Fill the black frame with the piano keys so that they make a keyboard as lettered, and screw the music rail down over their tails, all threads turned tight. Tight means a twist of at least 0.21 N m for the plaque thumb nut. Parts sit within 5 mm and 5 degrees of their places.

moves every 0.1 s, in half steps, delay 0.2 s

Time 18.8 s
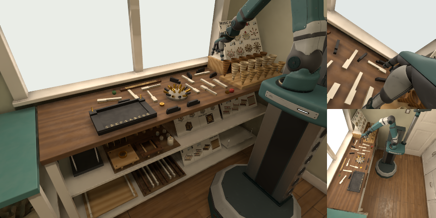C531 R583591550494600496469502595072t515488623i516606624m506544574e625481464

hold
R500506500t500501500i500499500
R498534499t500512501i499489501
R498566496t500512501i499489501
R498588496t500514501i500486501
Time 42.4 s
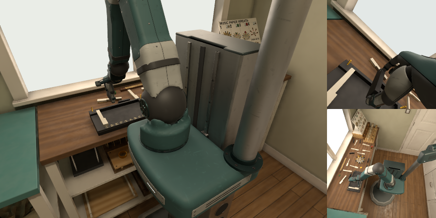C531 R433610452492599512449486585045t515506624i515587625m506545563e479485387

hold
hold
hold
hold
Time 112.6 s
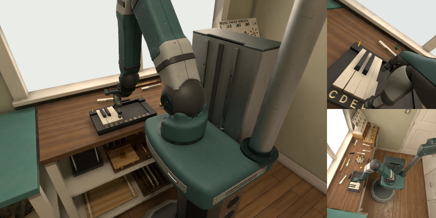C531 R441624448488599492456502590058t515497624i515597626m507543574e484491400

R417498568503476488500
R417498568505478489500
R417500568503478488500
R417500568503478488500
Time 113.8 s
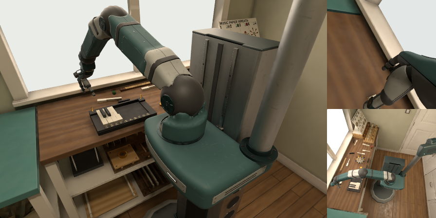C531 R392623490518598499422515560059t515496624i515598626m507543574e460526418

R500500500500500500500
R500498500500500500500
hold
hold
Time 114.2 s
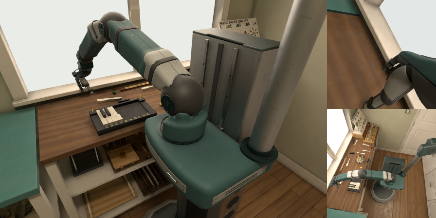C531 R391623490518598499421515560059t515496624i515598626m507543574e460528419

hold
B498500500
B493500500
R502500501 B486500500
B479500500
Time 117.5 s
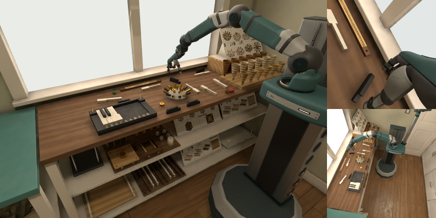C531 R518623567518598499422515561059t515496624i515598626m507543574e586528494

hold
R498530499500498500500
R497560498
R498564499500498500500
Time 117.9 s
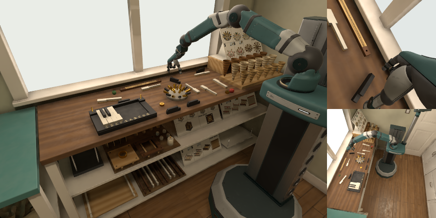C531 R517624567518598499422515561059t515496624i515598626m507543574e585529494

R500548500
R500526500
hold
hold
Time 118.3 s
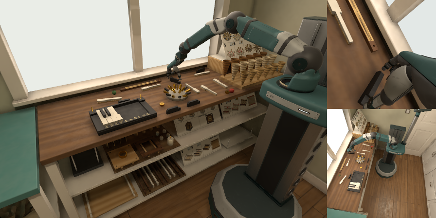C531 R517636566519598500421515560059t515496624i515598626m507543574e584536496

Rt500506500i500495500
Rt500512500i500489500
Ri500489500
Rt500501500i501500500
Rt500505500i500497500m500500499
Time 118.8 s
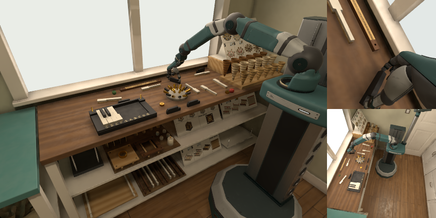C531 R517636566518598500421515560048t515504624i515590626m507543574e584536496

Rt500508500i500493500m500500497
Rt500509500i500492500
Rt500509500i500491500m500500497
R500496500i501491500m500500497
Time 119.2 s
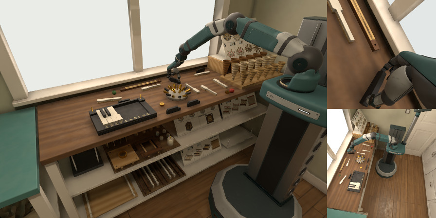C531 R517636566518598500421515560044t515506624i515588626m507544572e584536496

R500484500m500500497
R500470500m500500497
R500462500500500500500
R500462500i500492500m500500497
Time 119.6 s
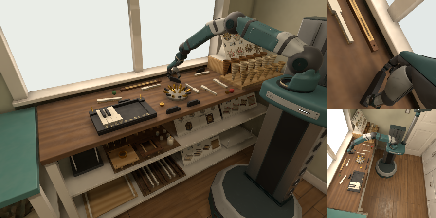C531 R517633567518598500421515560044t515506624i515588626m507544568e584534495

R500474500
hold
Rm500501497
hold
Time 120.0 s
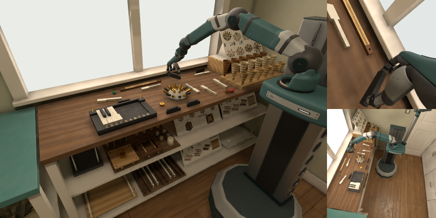C531 R517628566518598500421515560044t515506624i515588625m507544565e585530495

hold
B503500500
B509500500
B515500500
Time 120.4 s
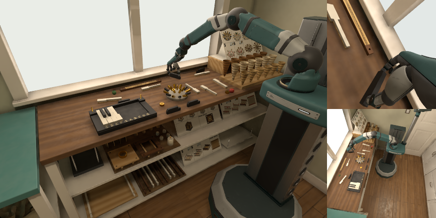C531 R517628566518598500421515560045t515506624i515588625m507545563e585530494

B521500500
B528500500
B534500501
B539500501
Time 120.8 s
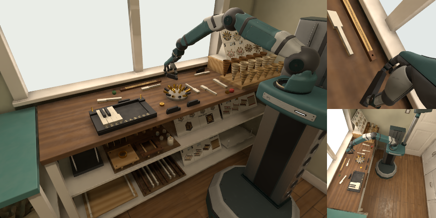C531 R509628562518598500421515560045t515506624i515588625m507545563e577530490

B544500501
B549500501
B554500501
B558500501
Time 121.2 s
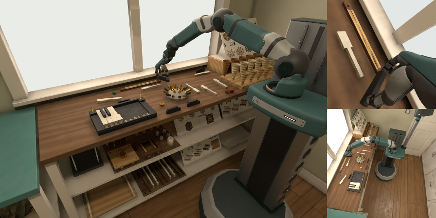C531 R492628552518598500421515560045t515506624i515588625m507545563e560530480

B562500501
B565500501
B567500500
B569500501
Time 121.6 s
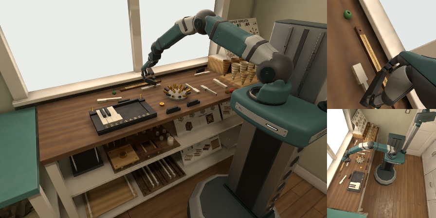C531 R469628538518598500421515559045t515506624i515588625m507545563e537530466

B571500501
B573500501
B573500501
B572500501
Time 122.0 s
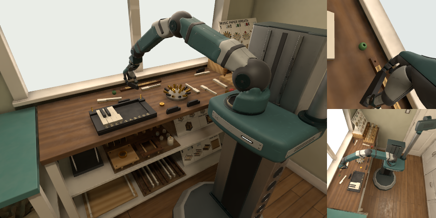C531 R442628522518598500421515559045t515506624i515588625m507545563e510530450

B572500501
B571500501
B569500501
B567500501
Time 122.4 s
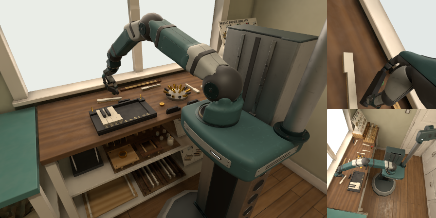C531 R414628505518598500421515559045t515506624i515588625m507545563e483530434

B564500501
B561500501
B557500501
B553500501
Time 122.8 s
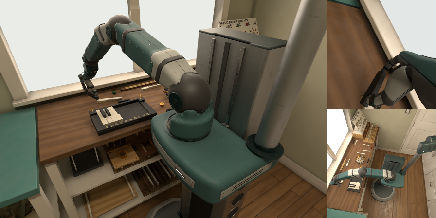C531 R390628490518598500421515559045t515506624i515588625m507545563e459530419

B548500500
B543500500
B538500500
B532500501
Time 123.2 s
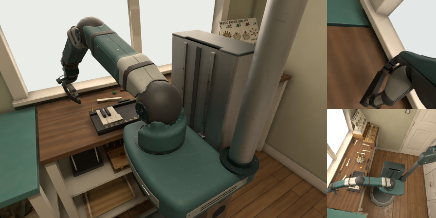C531 R371628479518598500420515559045t515506624i515588625m507545563e440530408

B526500501
B520500500
B514500500
B508500500
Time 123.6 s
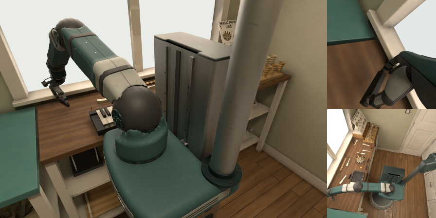C531 R361628473518598500420515559045t515506624i515588625m507545563e430530402

hold
hold
hold
hold
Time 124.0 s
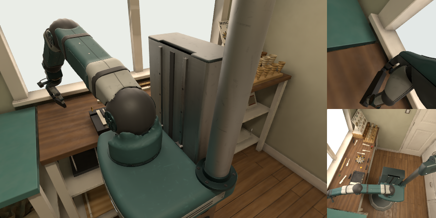C531 R359628471518598500420515559045t515506624i515588625m507545563e428530401

R507468500494508501500
R519442500489520503500
R530446498483532504500
R537468497479540503500
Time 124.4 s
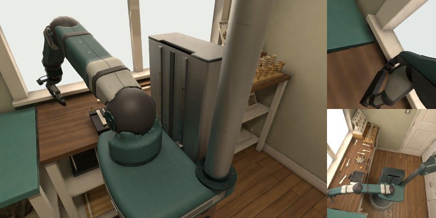C531 R361622471517598495425516564045t515506624i515588625m507545563e430526400

R539486498478544505500
R542496498479546503500
R543500496479546503500
R543502496479546503500
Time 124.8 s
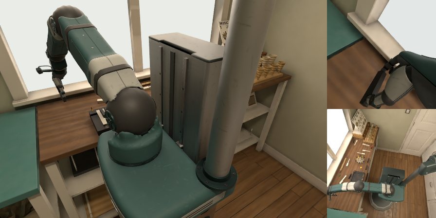C531 R369617470509596475448526581045t515506624i515588625m507545563e434521400

R542500498480546502500
R544500497480548502500
R544502494481548500500
R543500496481546500500
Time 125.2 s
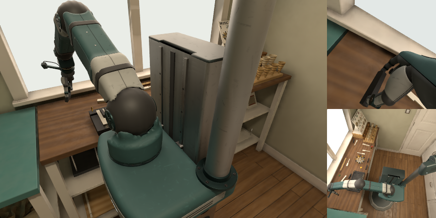C531 R377618468495592460479538590045t515506624i515588625m507545563e438518401

R543500496482546498500
R544500494484548499500
R545502493485548498500
R542500493485548498500
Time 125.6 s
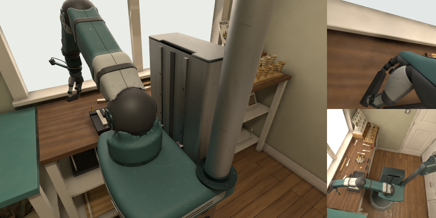C531 R386618467479586453511550586045t515506624i515588625m507545563e442515402

R542500493484548495500
R543500492484548495500
R541500491487548494500
R541500491487548494500
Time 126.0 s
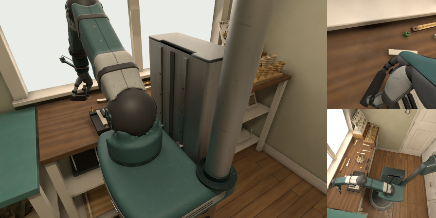C531 R395617465464581454542558570045t515506624i515588625m507545563e445513402

R543500492488548493500
R541500491488548493500
R541500491489548491500
R540500490488548490500
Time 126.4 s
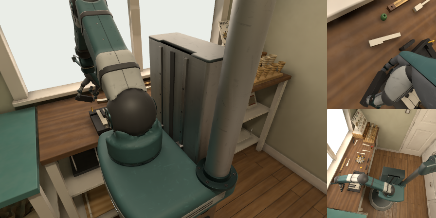C531 R404617464452580463567560544045t515506624i515588625m507545563e449510402

R540500490489548488500
R540500490489548488500
R538498488491548487500
R538498488491548487500
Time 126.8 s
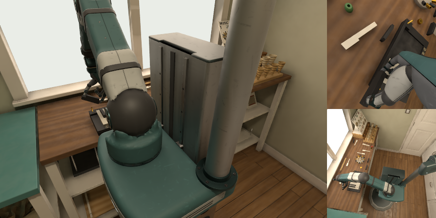C531 R413618462447581475582557511045t515506624i515588625m507545563e452509403

R538500488491548485500
R537500490491548485500
R535498489492546483500
R535498489490546482500
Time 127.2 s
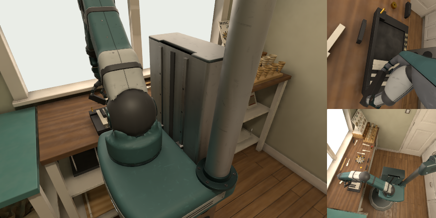C531 R421618460449586490585547476045t515506624i515588625m507545563e454508403

R537498490491546480500
R537500490493546481500
R535500489494546480500
R535498489492546479500
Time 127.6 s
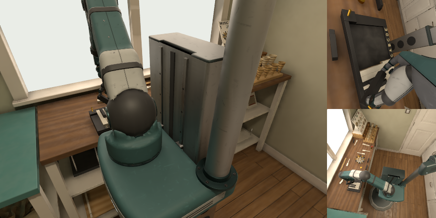C531 R430617459460592501576534445045t515506624i515588625m507545563e456508404

R534498491493544477500
R531502491493542477500
R526516493495534482500
R518528495497522486500
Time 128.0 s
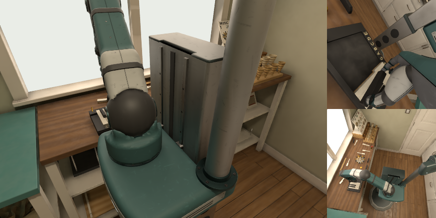C531 R439618457478597507558519420045t515506624i515588625m507545563e458510406

R508520498497512493500
hold
R498500499500500500500
hold
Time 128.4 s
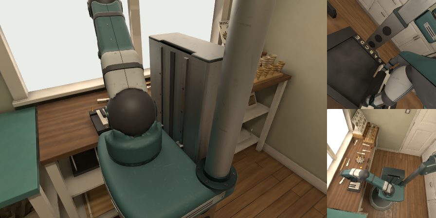C531 R441621456485599507549514414045t515506624i515588625m507545563e457513408

hold
hold
R505514503
R507526507501498503500
R505530508
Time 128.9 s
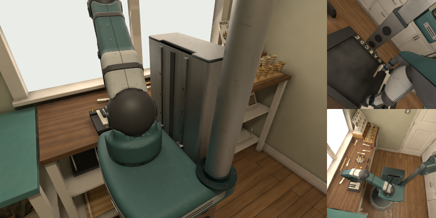C531 R441622456485599507550514414045t515506624i515588625m507545563e457513409

R502526504
R499522502
R498516503
R498514503
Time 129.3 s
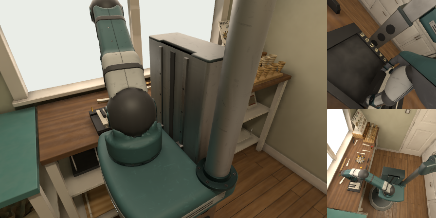C531 R442628457483598507550515415045t515506624i515588625m507545563e457517411

R499512502
hold
R497502501t501506500i501493500
Rt500502500i500498500
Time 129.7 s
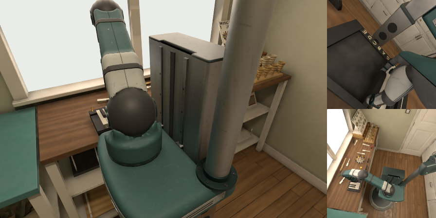C531 R442631458483598507550515415044t515507624i515589625m507545563e457519412

Rt500498500i500501500
Rt500496500i500503500
Rt500495500i500503500
hold
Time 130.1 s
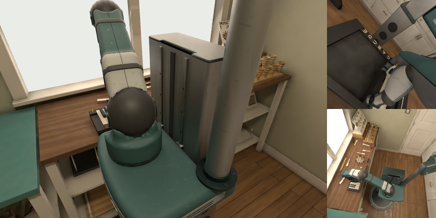C531 R441631458483598507550515415046t515506624i515591625m507545563e457519412

Rt500497500m500500501
Rt500498500m500499505
R500498500m500498507
R500484500t500499500m500498508
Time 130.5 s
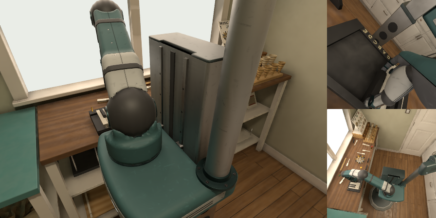C531 R441631458483598507550515415052t515502624i515593625m507544564e457519412

R500464500t500504500i500495500m500500507
R500446500
R500436500
R500440500t500503500i500495500
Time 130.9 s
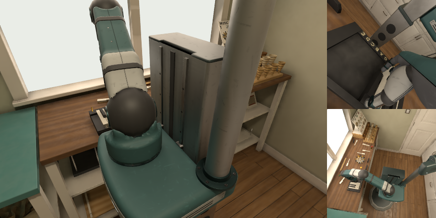C531 R441624458483598507550515415047t515504625i515589625m507543573e458515410

R500452500t500501500i500499500
R500474500i500501500
R500492500
Ri500501500
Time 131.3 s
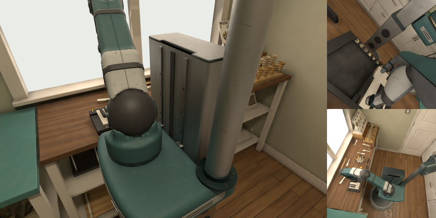C531 R441614458483598507550515415044t515506624i515587625m507543574e459510407

hold
hold
B496500500
B489500500
B481500500
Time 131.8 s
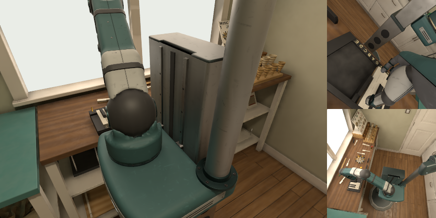C531 R442614458484598507550515415045t515506624i515588625m507543574e459510407

B473500500
B466500500
B459500500
B453500500
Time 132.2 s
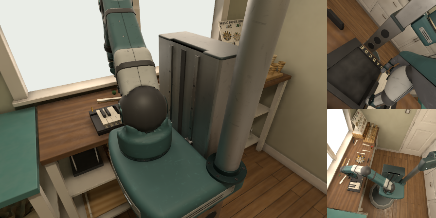C531 R451614464484598507550515415045t515506624i515588625m507543574e469510413

B447500500
B442500500
B438500500
B435500500
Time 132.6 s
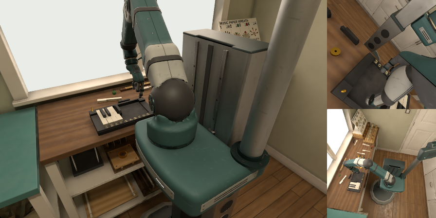C531 R471614476484598507550515415045t515506624i515588625m507543574e488510424

B432500500
B430500500
B429500500
B429500500
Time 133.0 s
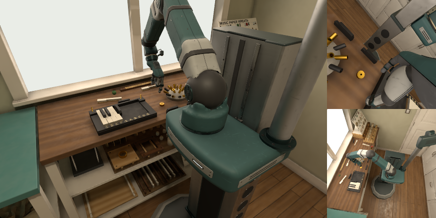C531 R496614491483598507550515415045t515506624i515588625m507543574e513510440

B430500500
B432500500
B435500499
B439500499
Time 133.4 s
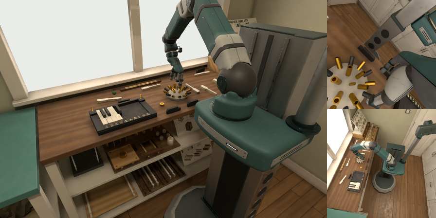C531 R522614507483598507550515415045t515506624i515588625m507543574e540510456

B443500500
B448500500
B453500500
B460500500
